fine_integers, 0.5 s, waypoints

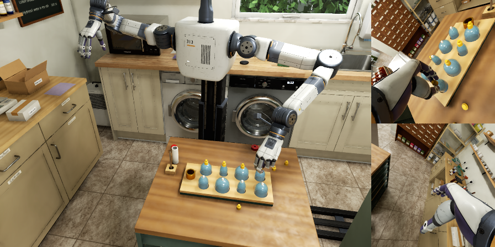R 379 -420 433, 0 0 -100, 100 0 0, 96, tips 15 -12 123, 21 106 124, 4 106 125, -13 107 122, -28 104 102. L 459 408 83, 0 0 -100, -97 26 0, 14, tips 15 -31 124, 24 -59 125, 6 -61 125, -10 -43 56, -22 -41 51. Base. Camera 1286 469 818, -75 -36 -55, -42 91 -2
37854,-41972,43291,-22206,-22218,2,9600,1496,-1198,12308,2110,10566,12424,396,10619,12530,-1254,10669,12162,-2809,10439,10221,45921,40842,8265,19152,-24871,4,1371,1500,-3103,12414,2449,-5883,12550,643,-6065,12506,-1006,-4260,5573,-2184,-4144,5085,0,0,0

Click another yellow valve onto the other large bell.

37855,-41972,43290,-22206,-22218,2,9600,1493,-1193,12310,2113,10562,12425,393,10616,12531,-1256,10666,12164,-2810,10436,10223,43842,41838,12044,20439,-23826,12,2614,1501,-2660,12421,2409,-6829,12552,641,-6794,12509,-994,-4064,6365,-2104,-3960,5709,-5,13,-2
